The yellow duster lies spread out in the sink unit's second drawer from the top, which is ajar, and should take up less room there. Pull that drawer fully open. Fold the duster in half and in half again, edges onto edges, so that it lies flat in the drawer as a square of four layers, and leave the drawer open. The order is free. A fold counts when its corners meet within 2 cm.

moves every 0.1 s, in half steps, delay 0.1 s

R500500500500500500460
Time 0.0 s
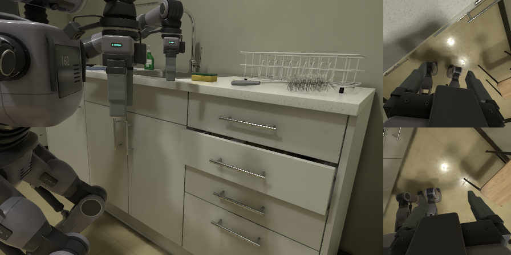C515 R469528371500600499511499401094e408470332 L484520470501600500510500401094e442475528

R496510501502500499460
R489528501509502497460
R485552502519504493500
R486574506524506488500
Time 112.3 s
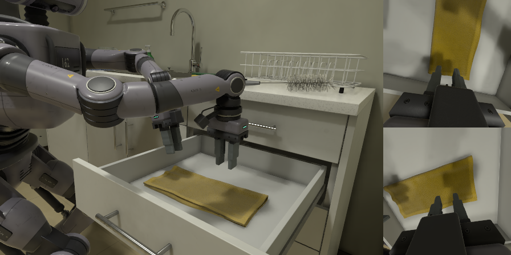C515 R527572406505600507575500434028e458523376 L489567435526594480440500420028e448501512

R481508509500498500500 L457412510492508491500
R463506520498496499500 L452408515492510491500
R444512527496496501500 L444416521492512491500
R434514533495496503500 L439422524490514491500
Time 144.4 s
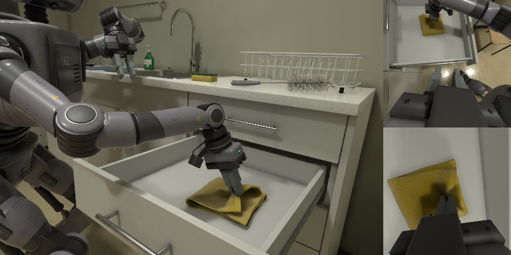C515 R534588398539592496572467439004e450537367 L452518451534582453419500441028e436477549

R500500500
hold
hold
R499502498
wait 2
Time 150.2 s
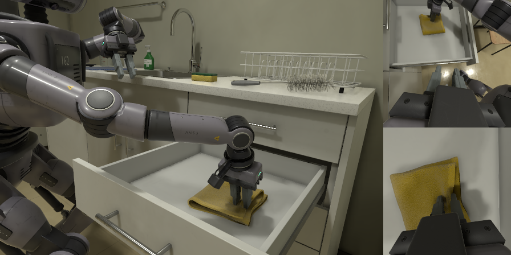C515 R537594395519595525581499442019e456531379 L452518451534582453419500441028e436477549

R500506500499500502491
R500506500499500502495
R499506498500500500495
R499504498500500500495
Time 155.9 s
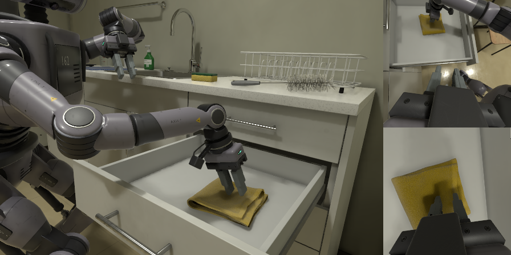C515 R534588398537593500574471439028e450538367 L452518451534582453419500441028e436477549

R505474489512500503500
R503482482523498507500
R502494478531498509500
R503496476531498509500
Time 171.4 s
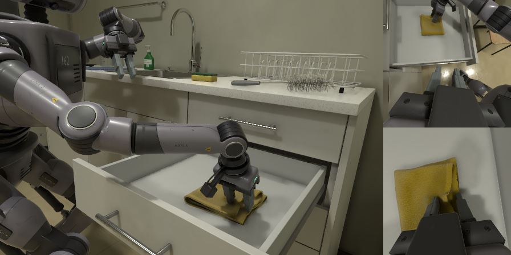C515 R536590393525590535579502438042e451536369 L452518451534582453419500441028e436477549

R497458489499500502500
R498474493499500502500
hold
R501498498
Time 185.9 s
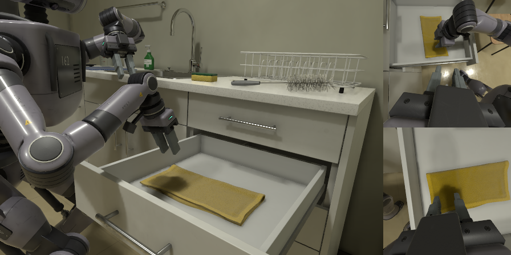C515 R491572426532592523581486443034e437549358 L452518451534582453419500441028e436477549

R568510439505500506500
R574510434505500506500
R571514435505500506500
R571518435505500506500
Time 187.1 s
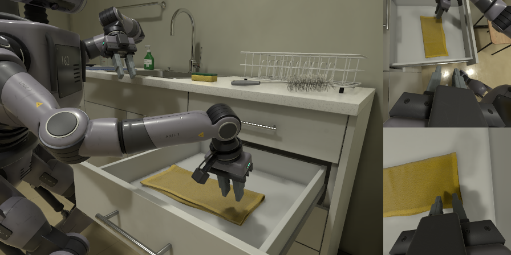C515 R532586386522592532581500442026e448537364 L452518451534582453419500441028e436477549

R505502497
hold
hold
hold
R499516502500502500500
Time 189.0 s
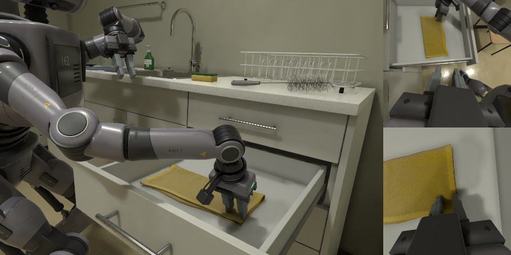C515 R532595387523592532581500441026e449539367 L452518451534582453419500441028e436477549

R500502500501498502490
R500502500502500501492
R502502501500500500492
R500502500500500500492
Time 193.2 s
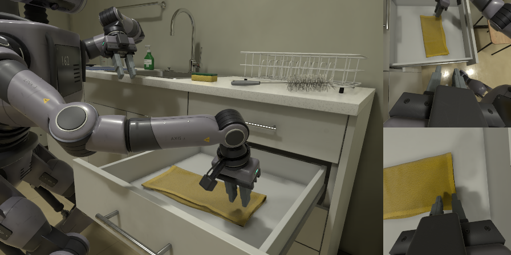C515 R534588386523592531581499442023e450537366 L452518451534582453419500441028e436477549

R501530502501500502500
R502524501
R502518501
R500514500
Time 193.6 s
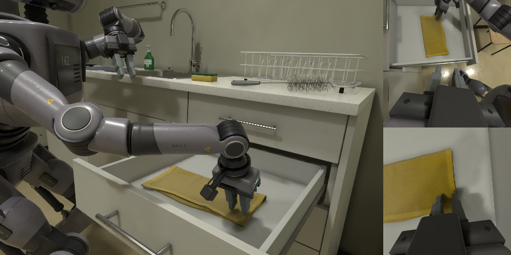C515 R534593386522592532581501442023e450537368 L452518451534582453419500441028e436477549

R500510500
R502508501
R500506500
hold
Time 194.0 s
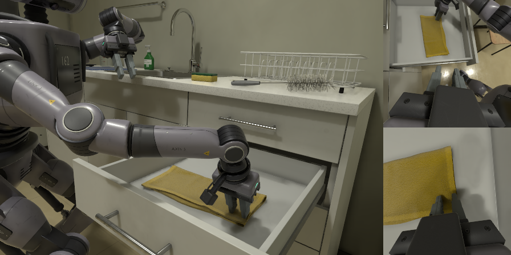C515 R534595386522592532581501442023e451537369 L452518451534582453419500441028e436477549

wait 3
R500502500500500500490
R500502500500500500490
R500504500500498500490
hold
R500500500500500500493
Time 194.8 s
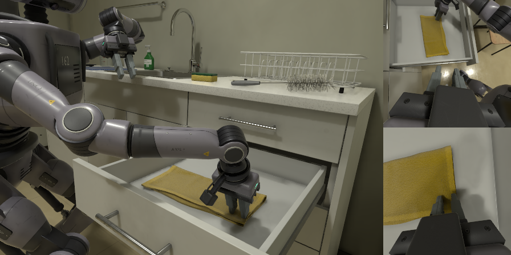C515 R534595386522592532582500442014e451537369 L452518451534582453419500441028e436477549

R500500500500500500493
hold
hold
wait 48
R502496499497504497500
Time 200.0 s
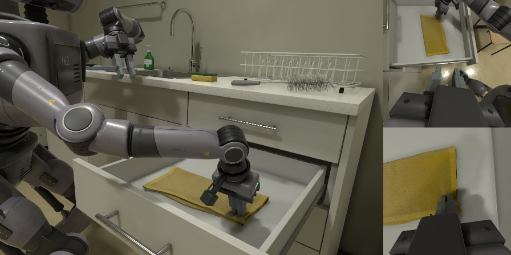C515 R534595386522592532582500442004e451537369 L452518451534582453419500441028e436477549

R502484499489508488500
R501480498487508486500
hold
hold
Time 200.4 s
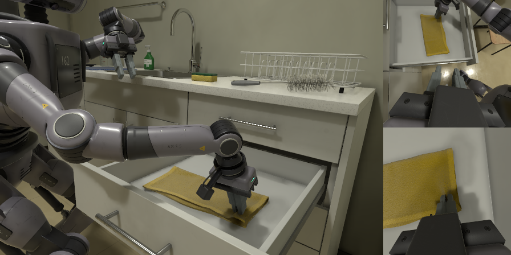C515 R534592386530592525579491439004e447540365 L452518451534582453419500441028e436477549

hold
hold
hold
L512518489502496501497
R500500500498500499500 L526536474501494502500
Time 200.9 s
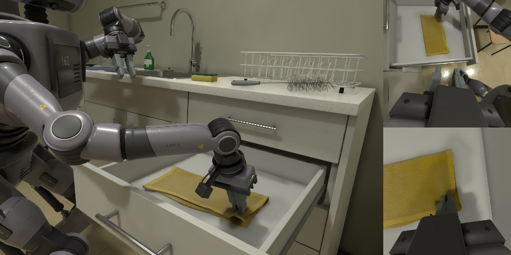C515 R534592386530592525579491439004e447540365 L452518450534582454419500441028e437477548

L540556462503490503500
R500500500 L551570455505488504500
L555576449505486504500
L555580449503486503500
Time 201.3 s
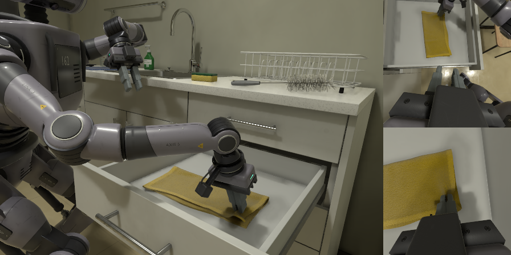C515 R534592386530592524579490439004e447540365 L463533440535585460425500434025e443483535

L550582450503486503500e523536430
L546586451505486504500e518536426
L541590452505488506500e515546429
L538592457505492506500e510556436
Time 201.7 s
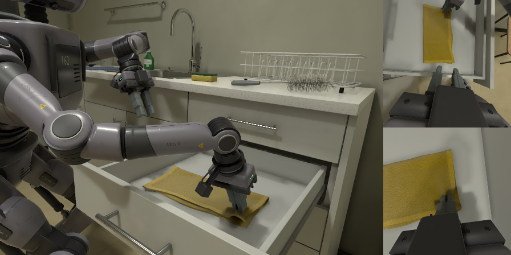C515 R534592386530592524579490439004e447540365 L472552430536587466432500427025e447492520

L533596460505492506500e505560439
L526600462505492506500e500558435
L523594465505492506500
L519580470503494503500
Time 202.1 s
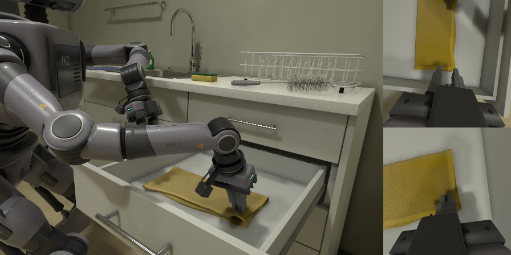C515 R534592386530592524579491439004e447540365 L478572422534590472436500423025e447504506

L513560479501496502500
L508536488501496502500
L504516495
L501504498500500500500
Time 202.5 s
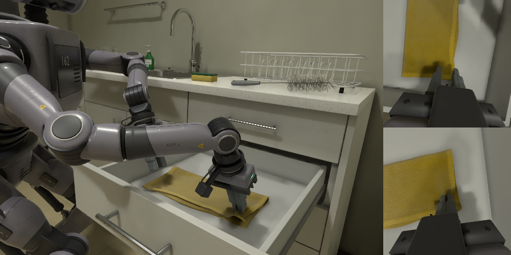C515 R534592386530592524579490439004e447540365 L480581418533591474438500422025e446511501

hold
hold
L502518501
L502534501
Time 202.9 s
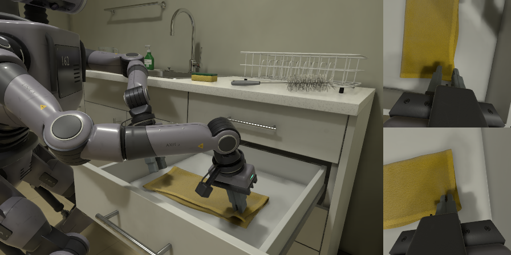C515 R534592386530592524579490439004e447540365 L480581418533591473438500422025e446512501

L499542502
L501538502
L502530501
L500520500
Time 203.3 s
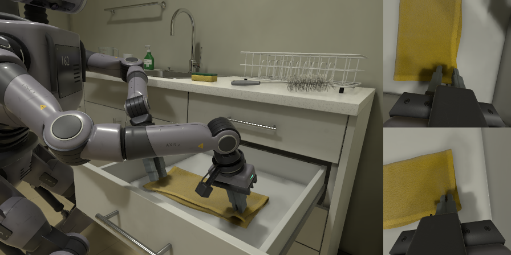C515 R534592386530592524579491439004e447540365 L481590418533591473438500422025e445517500

L500514500
L500512500
hold
hold
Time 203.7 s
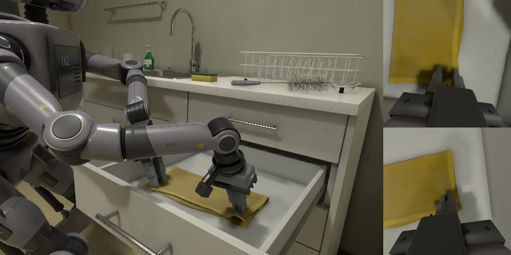C515 R534592386530592524579490439004e447540365 L481592419533591473438500422025e445518499

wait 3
L500502500500500500490
L500502500500500500490
L500502500500500500490
hold
L500502500500500500492
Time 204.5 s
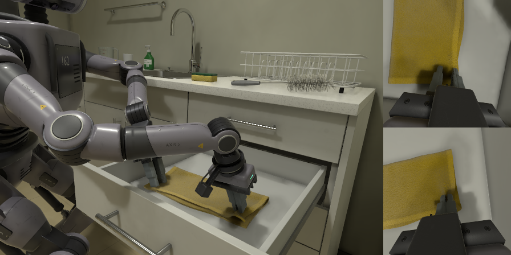C515 R534592386530592524579490439004e447540365 L481592418533591473438500422015e445518499

L500502500500500500492
L500502500500500500492
hold
hold
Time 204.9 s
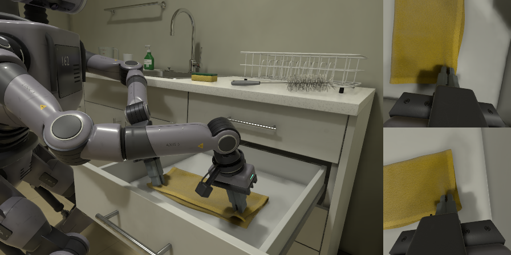C515 R534592386530592524579490439004e447540365 L481592418533590473438500422006e445518499

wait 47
R502492501 L501490502
R505478504501500502500 L506470508
R508468507 L511456512500502500495
R509464511501500502500 L514452515
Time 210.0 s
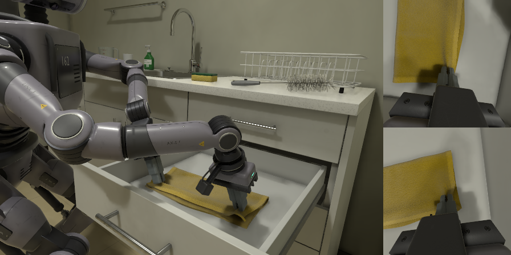C515 R535588387529592525579492439004e448538365 L482587420533591473437500422005e446515502

R509464511 L516454517
R511466512501498502500 L517458520
R510476509 L512470516
L506486508
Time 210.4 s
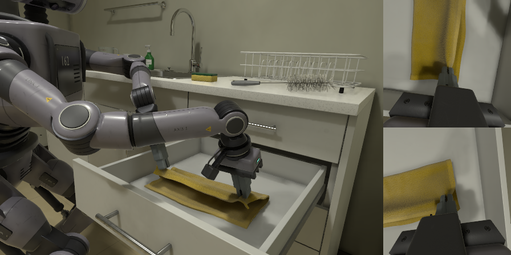C515 R537581389527593526580494440004e452534368 L485579424533590473437500422003e447511506

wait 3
L500500500
hold
hold
R507488506 L509486511504498501500
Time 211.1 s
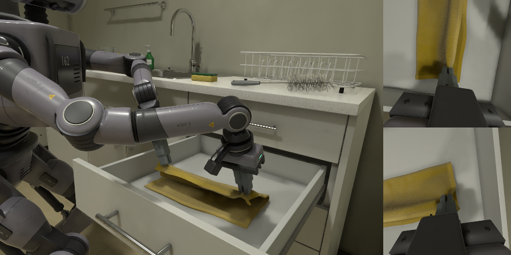C515 R538581389527593526579494440004e452534368 L485578424533591473437500422003e447511506

R511476514 L520472523506498502500
R515468521 L528464531506498502500
R519468522 L529462536508498502500
R520468525502500499500 L530464538509498505500
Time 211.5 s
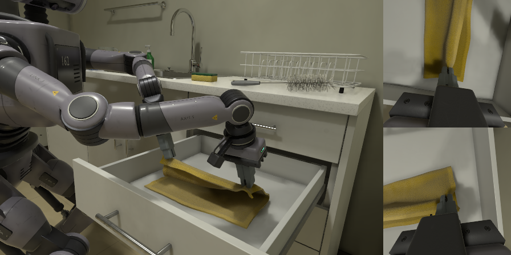C515 R541576393527593526579494440004e455530372 L491572430532592478438503421003e448507509

R521470527 L534468541507498504500
R521474527503500497500 L536474542508498502500e502480509
R523476530 L535478544510498503500
R520482525503500497500 L530482538507498504500
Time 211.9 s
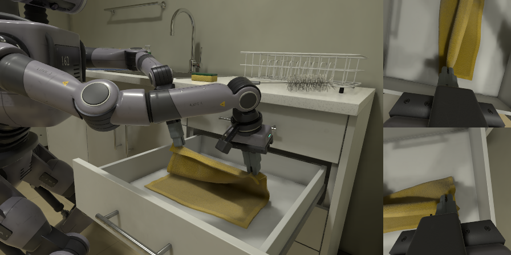C515 R545570398529592528579494440004e458524378 L497566437530594483439505421003e448503511

R517486520 L524488530505498504500
R508494509 L514494515
R503496503
L500500500
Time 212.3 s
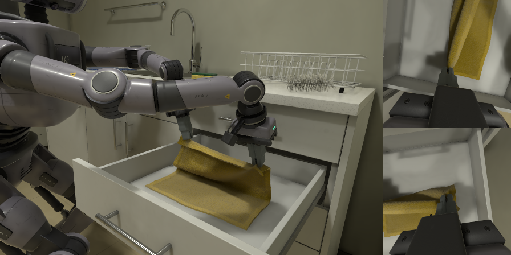C515 R548568401529591529579494439004e460521382 L501564443528595487440507421003e448503512

hold
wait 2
R500500500
hold
R500500500 L499498502
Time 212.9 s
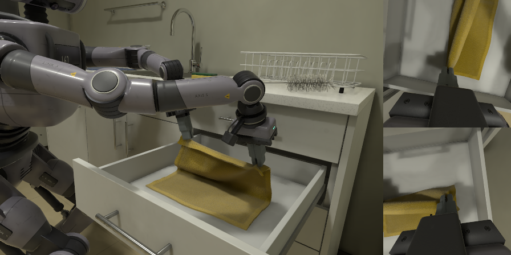C515 R548568401529591529579494439004e460521382 L501564443528595487440507421003e448503512

L503490505
L506482508
L508482509
L506486508500500500500
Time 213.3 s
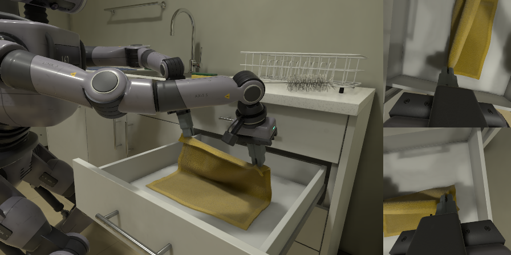C515 R548568401529591529579494439004e460521382 L502561444529595486439507421003e448501513

hold
hold
hold
hold
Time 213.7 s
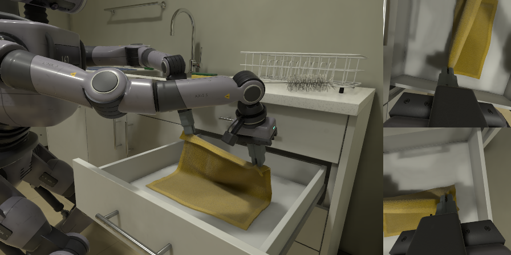C515 R548568401529591529579494439004e460521382 L503560444529595486439507421003e448501513

hold
hold
hold
hold
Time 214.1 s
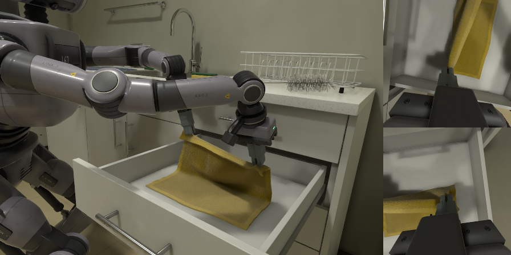C515 R548568401529591529579494439004e460521382 L503560444528595486439507421003e448501513

hold
R502506501 L503516505
R502512499 L507532506
R498518493 L501538498
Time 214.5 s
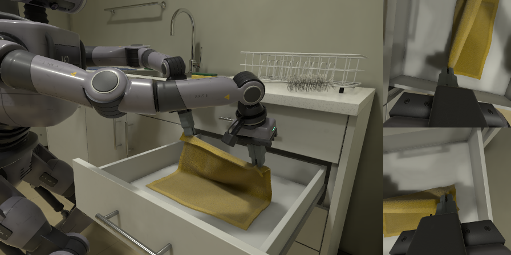C515 R548570401529591529579494440004e460521382 L504565445528595486439507421003e448503513

R490522485 L488536484
R485524479 L480534475498502499500
R485524479498500501500 L479534473
R485524479 L477532470496502501500e497512491
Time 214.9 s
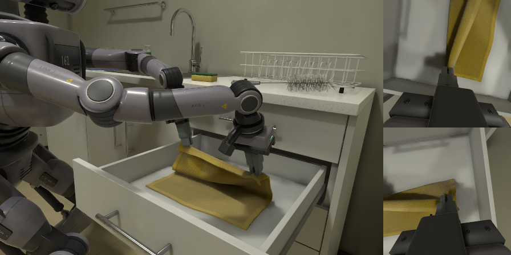C515 R545574398529591528579494440004e458526378 L500571441528595485439506421003e448507511

R485526479498500501500 L477530470494500500500e499512489
R483528478e485524473 L477530472492502500500e502514494
R483530478498502501500e481522472 L477530472491502502500
R485526479498502499500 L480524475493502502500
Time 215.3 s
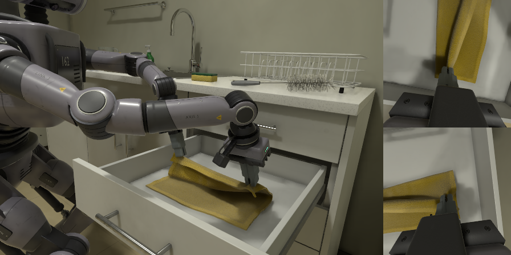C515 R541580392529592526579493439004e455531372 L494578434527594479437500422003e448510509

R487524481498500499500 L483522478494502500500
R493514488498500499500 L491514487
hold
hold
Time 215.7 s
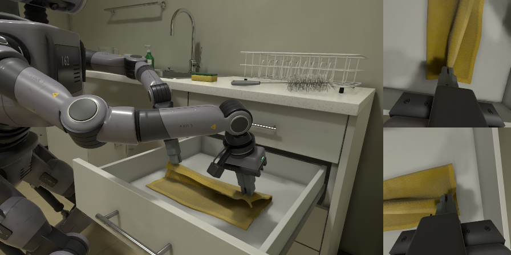C515 R540583390529592526579492439004e453533370 L493581431527593476437499423003e447512508

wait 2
R509482513502500501500 L512474516504498499500
R519464527504498501500 L524450532511496499500
R525454536 L530434540513494498500
R525456535 L531434543514494496500
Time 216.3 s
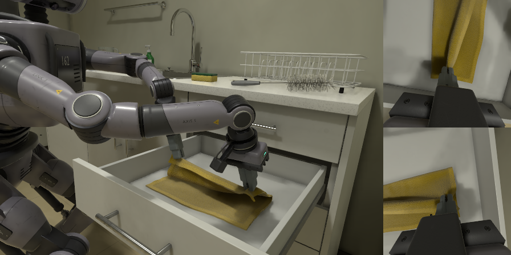C515 R543577395528592528580494440004e456528375 L497572437529594483439504421003e448507510

R524460532501500498500 L532438541514494496500
R521466529503500497500 L529446536514496496500
R517478522 L521466527512496495500
R513488519 L515486521508496494500e500484500
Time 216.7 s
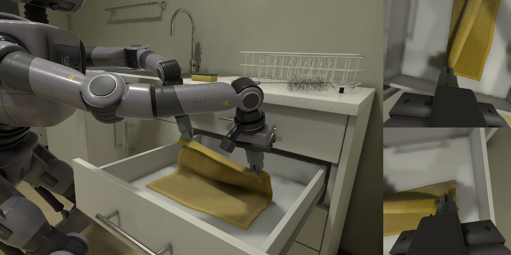C515 R547571401529591529579494440004e460521382 L502561444532594491441513420003e448501511

R511496514501502498500 L513506519506498493500e499490502
R507500510503502497500 L514516517506498495500
R506506508503500497500 L511522514
R505504506503500497500 L507518510
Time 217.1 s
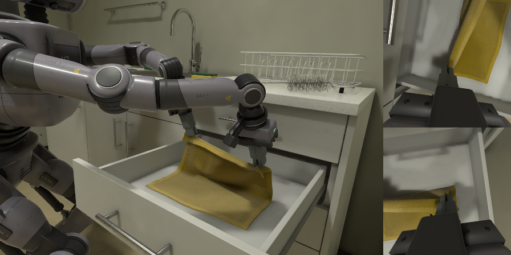C515 R549570403531590530579494439004e461519385 L505563447535593496443518419003e448501511

R503502503502500499500 L505512506
hold
hold
hold
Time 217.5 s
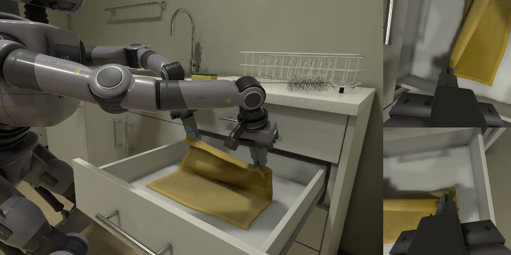C515 R550570404531590531579494439004e461519386 L506565448535593496443518419003e448502511

hold
hold
R500498500 L498498501
R498494506498500501500 L495496503
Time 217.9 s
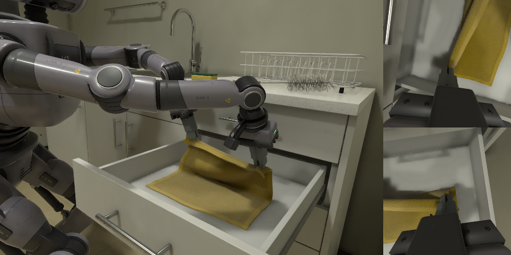C515 R550570404531590531579494439004e461519385 L506565448535593496443518420003e448501511

R497488512 L494494507500502500500
R498488514498498501500 L493498508
R499492512497500503500 L493502508
R499494512498500501500 L494506505
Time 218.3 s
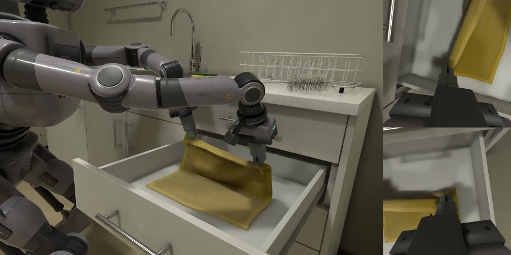C515 R549568406530591530579494440004e461517387 L505564450535593495443518420003e448501514

R500496508501500498500 L497508503
R499500502502500499500
hold
R500500500
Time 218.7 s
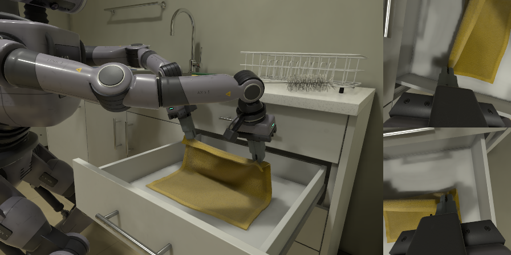C515 R549568408530590530579494439004e461518387 L504566450535593495443518420003e448501514

hold
hold
hold
hold
R495502490 L495506490
